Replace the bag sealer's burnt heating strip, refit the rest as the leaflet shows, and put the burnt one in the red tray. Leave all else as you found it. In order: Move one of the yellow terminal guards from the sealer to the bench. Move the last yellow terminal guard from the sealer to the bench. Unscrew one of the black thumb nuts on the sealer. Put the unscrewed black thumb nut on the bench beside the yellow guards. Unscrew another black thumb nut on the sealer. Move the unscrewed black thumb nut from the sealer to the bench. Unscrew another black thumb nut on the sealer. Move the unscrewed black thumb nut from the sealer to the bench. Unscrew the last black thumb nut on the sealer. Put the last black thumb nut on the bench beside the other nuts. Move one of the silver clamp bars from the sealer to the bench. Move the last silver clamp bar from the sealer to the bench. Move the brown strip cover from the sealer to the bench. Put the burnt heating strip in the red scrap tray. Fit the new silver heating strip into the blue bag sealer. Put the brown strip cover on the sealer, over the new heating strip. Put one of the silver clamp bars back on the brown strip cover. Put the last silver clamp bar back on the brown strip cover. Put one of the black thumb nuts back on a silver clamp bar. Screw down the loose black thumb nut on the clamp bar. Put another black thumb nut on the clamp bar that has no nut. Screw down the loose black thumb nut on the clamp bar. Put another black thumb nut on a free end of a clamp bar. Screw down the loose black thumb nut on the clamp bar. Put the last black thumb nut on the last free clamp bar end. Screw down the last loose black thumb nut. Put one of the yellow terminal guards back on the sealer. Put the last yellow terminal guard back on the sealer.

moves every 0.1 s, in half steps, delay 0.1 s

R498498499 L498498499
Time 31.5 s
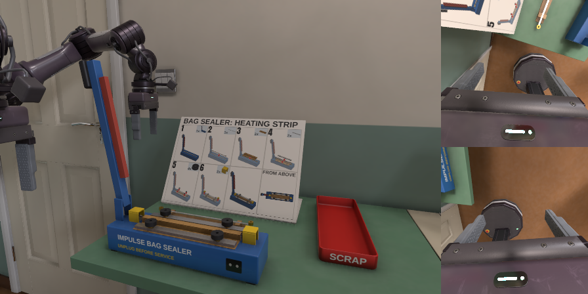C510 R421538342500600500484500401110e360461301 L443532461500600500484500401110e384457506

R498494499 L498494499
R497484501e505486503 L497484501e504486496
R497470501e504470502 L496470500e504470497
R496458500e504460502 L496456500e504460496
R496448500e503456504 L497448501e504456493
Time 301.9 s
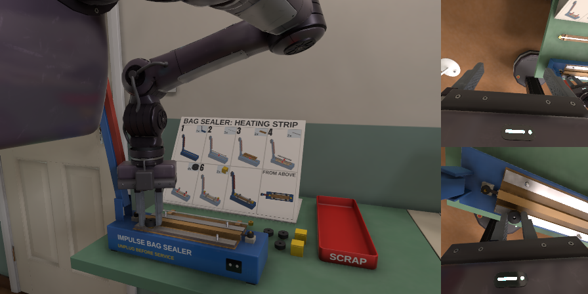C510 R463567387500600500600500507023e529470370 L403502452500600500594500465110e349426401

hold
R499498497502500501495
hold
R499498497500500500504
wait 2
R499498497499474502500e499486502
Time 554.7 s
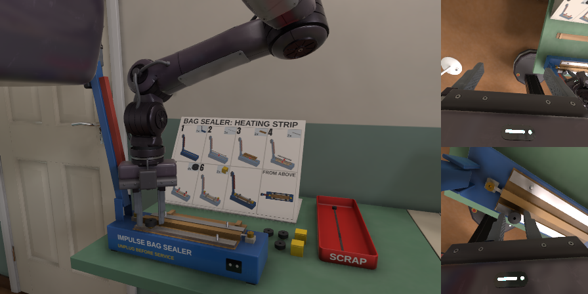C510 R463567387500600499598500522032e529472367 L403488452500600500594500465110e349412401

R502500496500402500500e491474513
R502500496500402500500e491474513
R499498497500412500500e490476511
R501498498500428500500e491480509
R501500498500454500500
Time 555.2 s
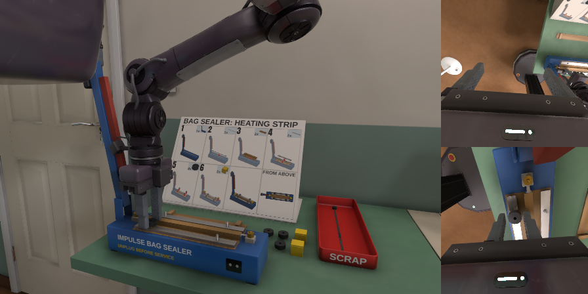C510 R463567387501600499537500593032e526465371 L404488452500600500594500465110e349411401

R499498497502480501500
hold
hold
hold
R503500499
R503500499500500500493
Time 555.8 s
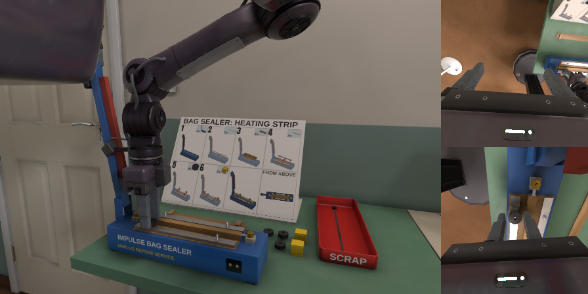C510 R463567387501600500522500598032e526463371 L403488452500600500594500465110e349411401

hold
hold
R502498496500500500504
R502498496500500500493
hold
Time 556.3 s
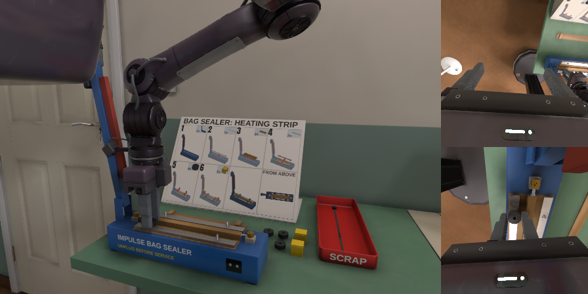C510 R463567387501600500522500598025e526463371 L403488452500600500594500465110e349411401

hold
R501500498500500500504
hold
R501500498500500500504
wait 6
R501500498500506500500
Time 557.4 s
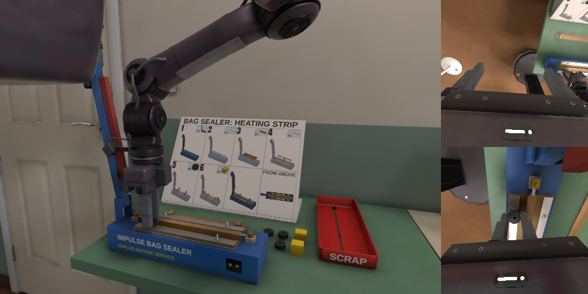C510 R463567387501600500522500598022e526463371 L403488452500600500594500465110e349411401

R501500498500512500500
R501500498500516500500
R501500498502516501500
R501500498502512501500
R501500498500508500500
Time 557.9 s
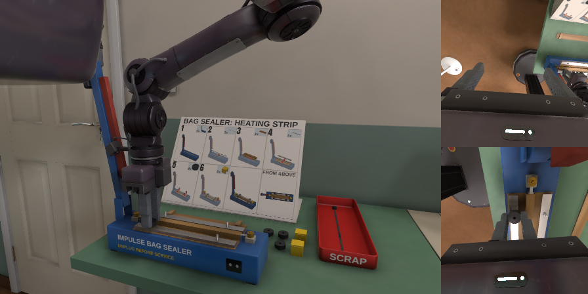C510 R463567387501600500532500595022e526464371 L403488452500600500594500465110e349411401

R501500498500506500500
R501500498500506500500
R501500498500508500500
hold
R501500498500506500500
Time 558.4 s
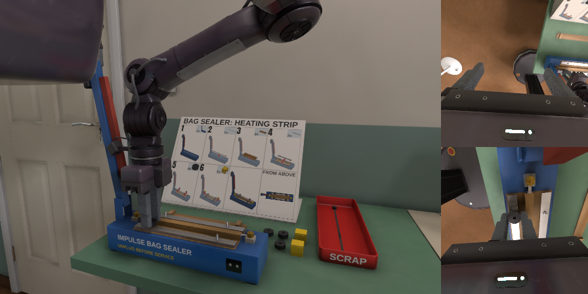C510 R463567387501600499536500593022e526465371 L403488452500600500594500465110e349411401

R501500498500508500500
hold
R501500498500506500500
R501500498500508500500
R501500498502508501500
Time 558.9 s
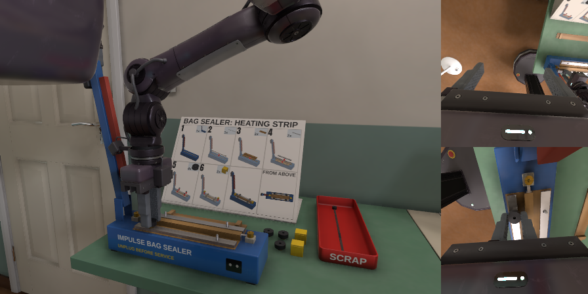C510 R463567387501600499540500592022e526465371 L403488452500600500594500465110e349411401

R501500498502506501500
R501500498500506500500
R501500498500506500500
R501500498500508500500
hold
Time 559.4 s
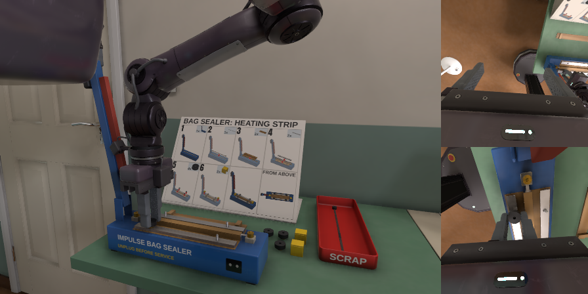C510 R463567387501600499544500590022e527466370 L403488452500600500594500465110e349411401

R501500498500506500500
hold
hold
hold
hold
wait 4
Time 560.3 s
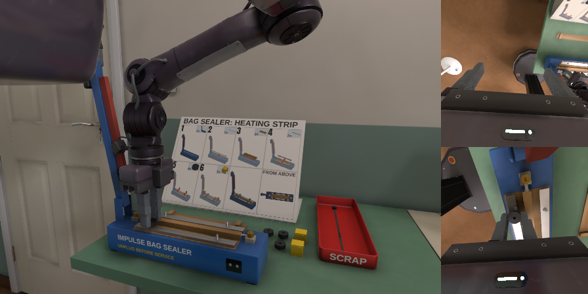C510 R463567387501600499546500589023e527466370 L403488452500600500594500465110e349411401

hold
R501500498502508501500
R501500498502514501500
R501500498500516500500
R501500498500514500500
R501500498500512500500
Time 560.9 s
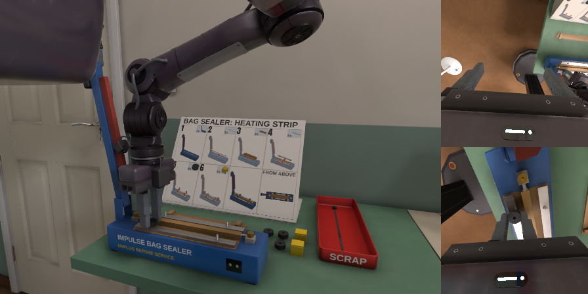C510 R463567387501600499552500585023e527466370 L403488452500600500594500465110e349411401

R501500498500510500500
R501500498500508500500
R501500498500506500500
R501500498500506500500
R501500498502508501500
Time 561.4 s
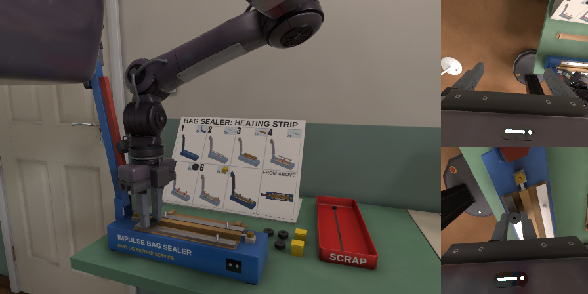C510 R463567387501600499558500582023e527467370 L403488452500600500594500465110e349411401

R501500498502508501500
R501500498500508500500
hold
R502500496500506500500
R502500496500508500500
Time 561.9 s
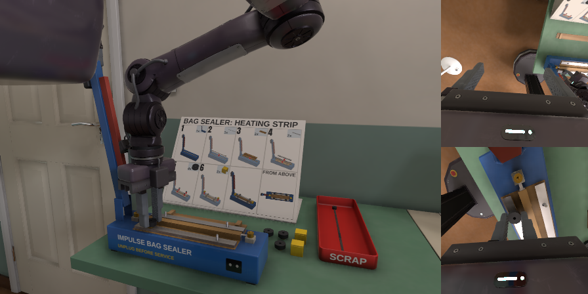C510 R463567387501600499561500579023e527468370 L403488452500600500594500465110e349411401

R502500496500508500500
R502500496500510500500
R502500496500514500500
hold
R501500498
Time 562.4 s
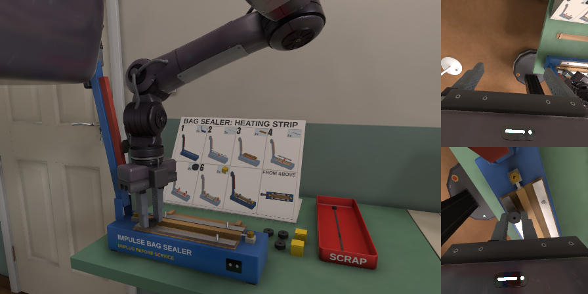C510 R463567387501600499567500574023e528468369 L403488452500600500594500465110e349411401

hold
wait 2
R501500498500508500500
R501500498500514500500e500498500
R501500498500516500504e500498500
R501500498502516501500
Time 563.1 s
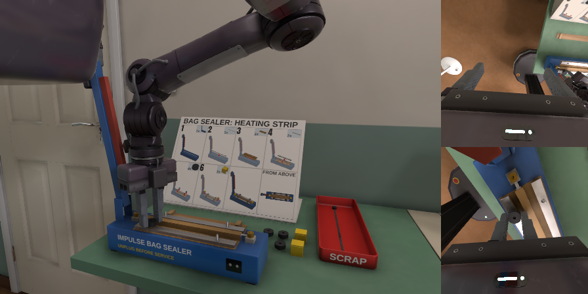C510 R463567387501600499571500571024e528468369 L403488452500600500594500465110e349411401

R501500498502516501500
R501500498500516500500
R501500498500514500500
R501498498500514500500
R504498497500516500500
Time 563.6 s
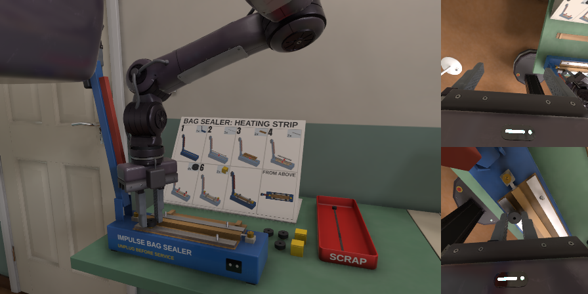C510 R463567387500600499579500561024e528469369 L403488452500600500594500465110e349411401

R504498497500514500500
R501498498500508500500
hold
hold
hold
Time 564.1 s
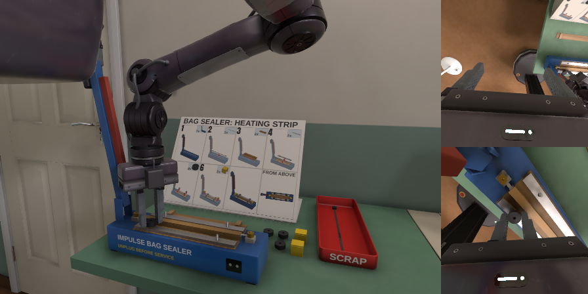C510 R463567387500600499585500553024e528470368 L403488452500600500594500465110e349411401

hold
R503498499500506500500
R501498498500512500500
R501498498502516501500
R502498496502516501500
R502498496500514500500
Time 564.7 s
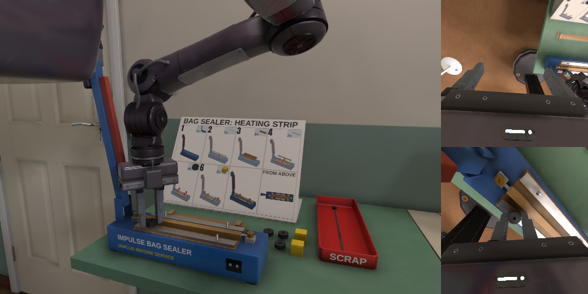C510 R463567387500600499589501546024e529470368 L403488452500600500594500465110e349411401

R502498496500512500500
R501498498500514500500
R501498498500514500500
R503498499500514500500
R503498499500512500500
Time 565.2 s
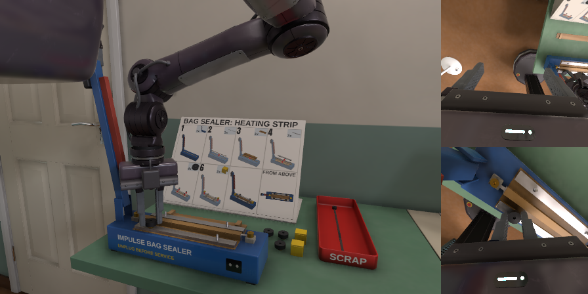C510 R463567387500600499594501534023e529472367 L403488452500600500594500465110e349411401

R503498499501506498500
R503498499501502498504
hold
hold
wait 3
R503498499502506501500
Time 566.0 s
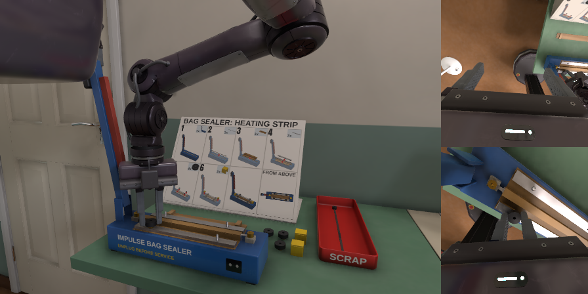C510 R463567387500600499596500529023e529472367 L403488452500600500594500465110e349411401

R503500499500510500500
R503500499501512498500
R504500497501514498500e499498502
R502500496500516500500e501498503
R502500496500516500500
